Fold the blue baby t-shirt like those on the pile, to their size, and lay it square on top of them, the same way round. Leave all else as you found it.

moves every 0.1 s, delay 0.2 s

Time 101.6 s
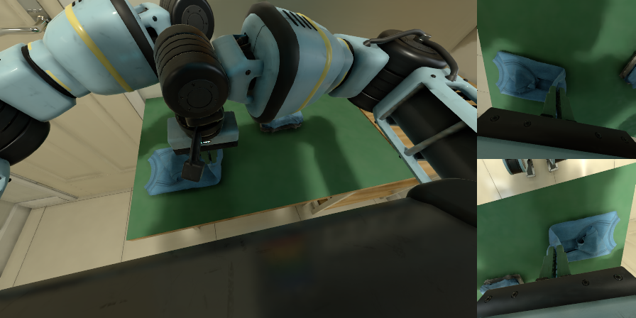C559 R485581297494599510402496480004e563539312 L479581325499599488598504520005e422536284

R477501495 L477499496
R477502495 L477502495500500499500
R478504496 L477504495
R478506496 L478506496
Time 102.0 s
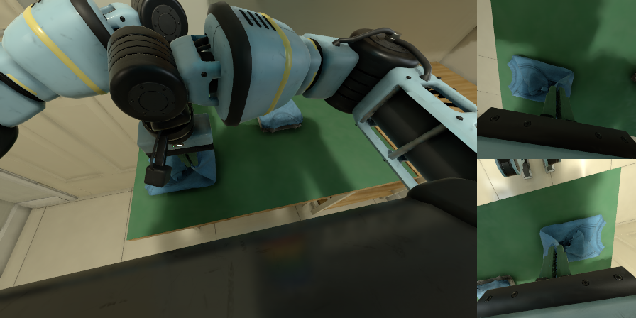C559 R474581295496599509402497480004e552538311 L469581323499599489598503520005e412536281

R478508495 L479508496
R480508495500500499500 L481508496
R481510496 L482509496500500499500
R482511496 L482510497
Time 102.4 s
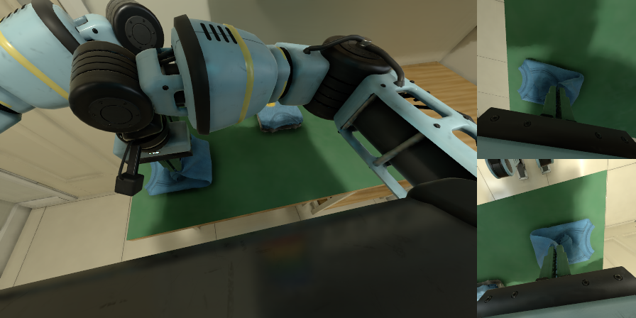C559 R465584293496599509402498480004e542539308 L459584321500599489598503520005e404538277

R483511497501500500500 L483512497e486503491
R484511498e486501494 L485513497
R485512497 L487512497
R485513497500500499500 L488512497500500499500
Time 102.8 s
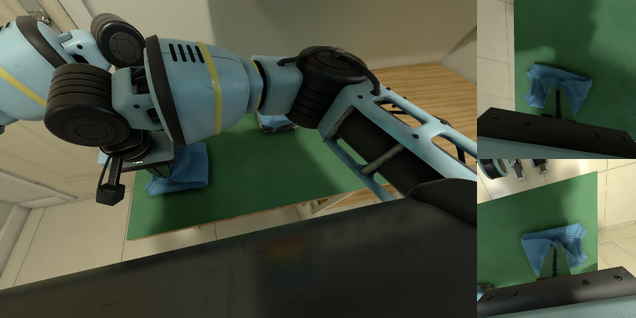C559 R457589292497599510402499480004e534541305 L452588320501599489598502520005e397540273

R487514497 L489512497
R489513497 L490513498
R491512497 L491513498
R492512498 L490513498
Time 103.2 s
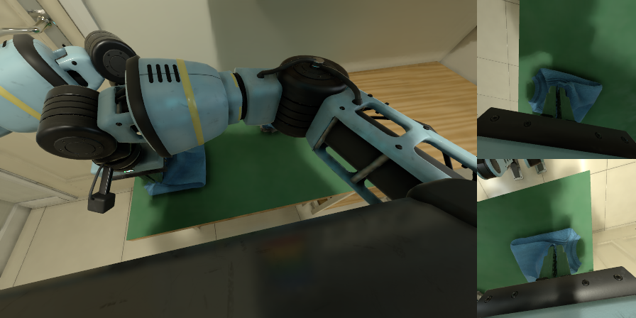C559 R451595290498599510402500480004e528542302 L447594318502599489598501520005e393543270

R493512499 L491512499501500500500
R494512499 L493512499
R495511499 L494512498500500499500
R495510499 L494511498
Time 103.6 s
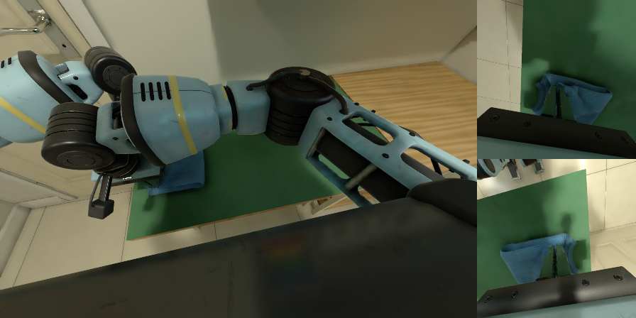C559 R447600290498599510402500480004e525545300 L443599318502599490598500520005e390546267

R497506500501500499500e495507496 L496506499
R499502500 L499502500
hold
hold
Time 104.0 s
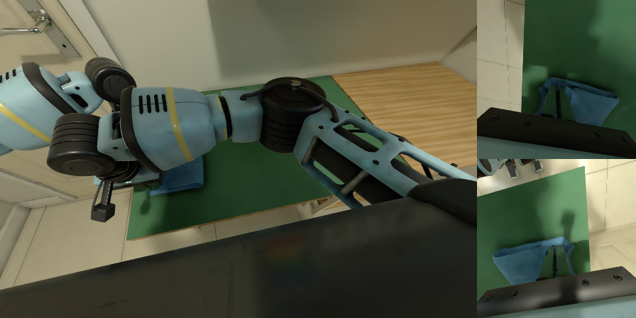C559 R446604289498599511402501480004e523548299 L441603317503599489598500520005e389548265

hold
R499500500499500501518 L498500500500500500517
R499500499499500502500 L497500499
R498499499499500502500 L496499499
R497499499500500502500 L496499500
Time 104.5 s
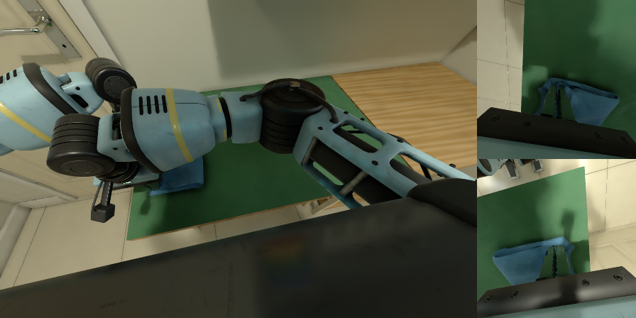C559 R446603289498599510402500480006e523549299 L441603317502599489598500520013e388548265

hold
L499500500
hold
hold
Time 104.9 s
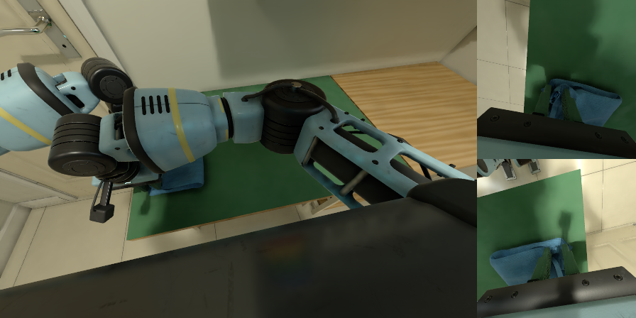C559 R445603289495599510402497480022e523549299 L439603317503599489598500520022e388548265

R501496499499500501500 L500496500
R501492499 L500492501
R501489500500500501500 L500489501
R500488500500500501500 L499489501
R500487500500500501500 L497488500
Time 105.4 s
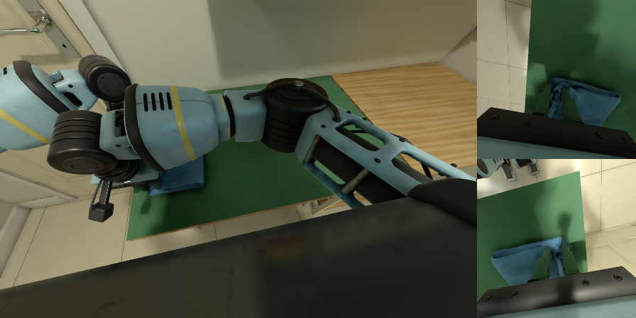C559 R445602289494599509402496480022e524549299 L439601317503599489598500520022e387547265

R501487501500500501500 L497487500
R503487502499500501500 L497487500501498500500
R507485504498500500500 L497487501501495501500e497490498
R515484509498500498500 L495487501501493501500
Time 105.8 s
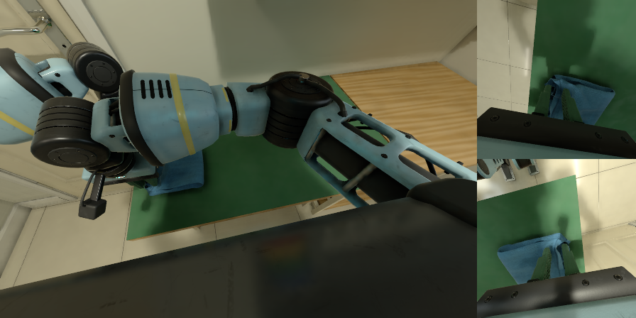C559 R445596289493599509402494480022e525547300 L438596317503599489598500520022e387545264

R524485514498500498500e519491511 L494488500502491501500
R528488517498500498500e526491513 L493488500502491501500
R528492519498500498500 L493488502502491501500
R526496517498500497500 L491489502502491501500
